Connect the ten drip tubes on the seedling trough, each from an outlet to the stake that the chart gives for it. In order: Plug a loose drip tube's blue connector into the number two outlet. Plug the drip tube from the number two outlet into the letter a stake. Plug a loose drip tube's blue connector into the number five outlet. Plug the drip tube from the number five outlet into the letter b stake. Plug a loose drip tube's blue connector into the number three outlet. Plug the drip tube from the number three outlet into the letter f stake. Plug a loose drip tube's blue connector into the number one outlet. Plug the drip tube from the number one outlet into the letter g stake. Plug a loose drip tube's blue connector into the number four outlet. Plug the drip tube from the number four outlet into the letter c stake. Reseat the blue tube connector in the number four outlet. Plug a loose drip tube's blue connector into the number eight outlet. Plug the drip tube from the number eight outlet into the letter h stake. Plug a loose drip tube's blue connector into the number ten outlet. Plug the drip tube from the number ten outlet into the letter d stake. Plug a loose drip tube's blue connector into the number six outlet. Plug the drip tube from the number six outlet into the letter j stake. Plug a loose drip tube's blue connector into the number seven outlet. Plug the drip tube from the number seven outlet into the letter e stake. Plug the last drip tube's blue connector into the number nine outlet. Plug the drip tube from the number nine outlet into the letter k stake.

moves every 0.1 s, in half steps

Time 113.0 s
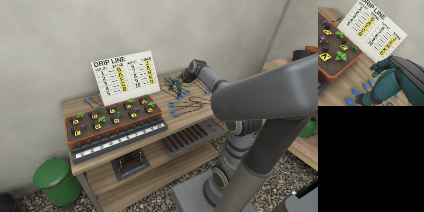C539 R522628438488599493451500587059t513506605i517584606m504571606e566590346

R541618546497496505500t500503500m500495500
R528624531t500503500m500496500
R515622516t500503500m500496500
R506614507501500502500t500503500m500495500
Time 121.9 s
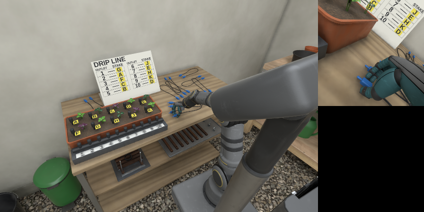C539 R527673445485598491449500586020t513523604i518556605m503556605e563594358

hold
R500502500
R500504500
hold
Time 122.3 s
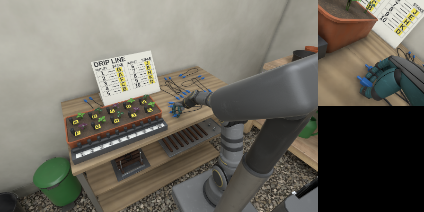C539 R527673445485598492449499586020t513523604i518556605m504556605e563594358

R500500500
hold
hold
hold
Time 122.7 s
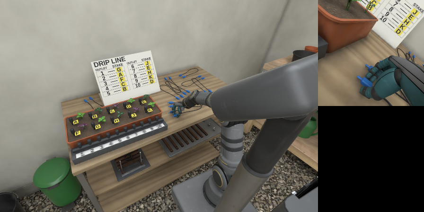C539 R527673445485598492449499586020t513523604i518556605m503556605e563594358

hold
hold
hold
hold
hold
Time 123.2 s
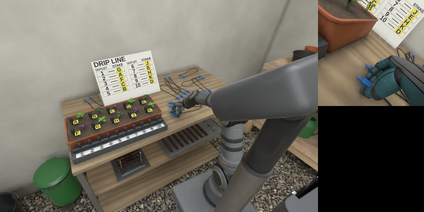C539 R527673445485598492449499586020t513523604i518556605m503556605e563594358

hold
Rt500505500i500495500m500495500
hold
Rt500505500i500495500m500495500
R502500501t500505500i500495500m500495500
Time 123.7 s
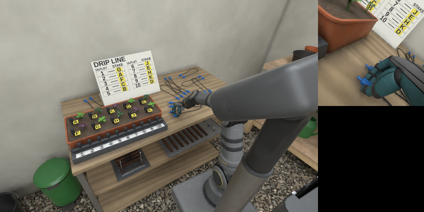C539 R527673445485598492449499586012t513527605i518551605m504552605e563594358

Rt500502500i500495500m500495500
Rt500506498i500496499m500498499
Rt502521492i499488495m500495497
Rt504533483i499480490m500491495
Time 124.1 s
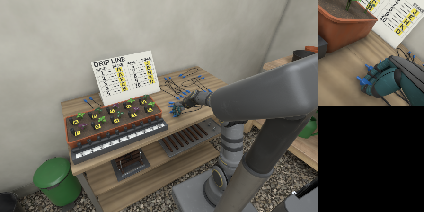C539 R527673445485598491449500586009t513528604i518549605m503550605e563594358

Rt505536480i499477488m501488494
Ri499476487m501487494
hold
hold
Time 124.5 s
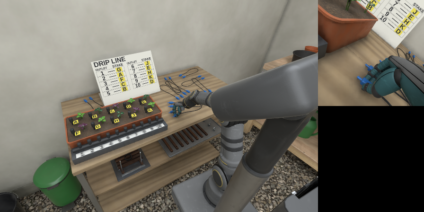C539 R527673445485598491449500586007t512530604i518549605m504550605e563594358

hold
R500494500
R500486500
R500476500
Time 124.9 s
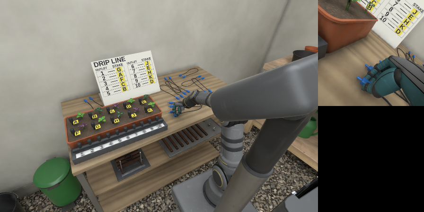C539 R527673445485598491449500586007t512530604i518549605m504550605e563594358

R502468501
R502460501
R504456501
R505456503
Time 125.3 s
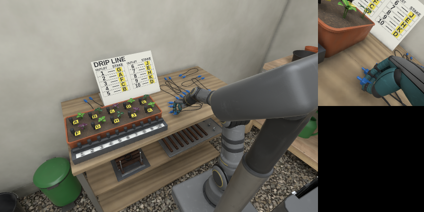C539 R527668445485598492449499586007t512530604i518549605m504550605e564593356

R505460503
R503466503
R503474503
R502482501
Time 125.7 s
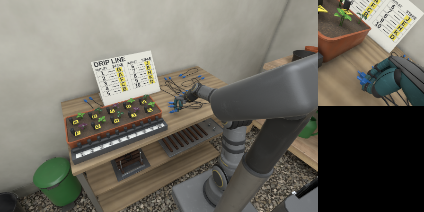C539 R528662445485598492449499586007t512530604i518549605m504550605e564592355

hold
hold
hold
hold
R504486501504498499500
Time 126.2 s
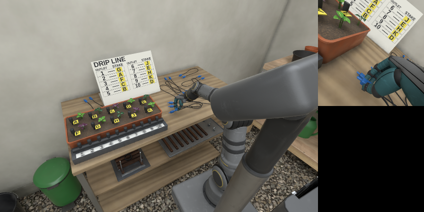C539 R528661445485598491449500586007t512530604i518549605m504550605e564592354

R509470502510494497500
R517446501517488495500t507534480m500486492
R524426503526482495500
R526408505531476493500
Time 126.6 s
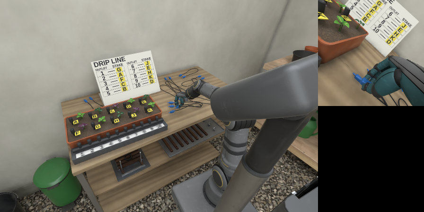C539 R530655445487599498445495584006t513530604i518549605m503549605e566591351

R524398505535474492500
R521400502537472491500m501487494
R516410497537472491500
R509422495539470491500
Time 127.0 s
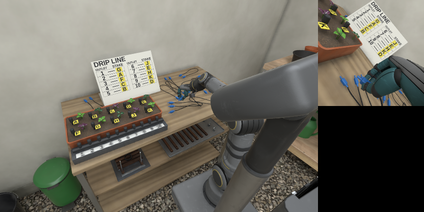C539 R533640446490598515434483573006t514530604i518549605m505549605e568590345

R504432493539470491500
R501440489539470491500
R500446487539472491500
R498450486540472493500
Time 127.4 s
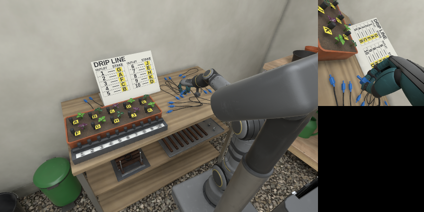C539 R534630445491594533422473557006t514530604i518549605m505549605e570590340

R498450486540472493500
R498450486540470493500
R498448486539470491500
R498448486539470491500
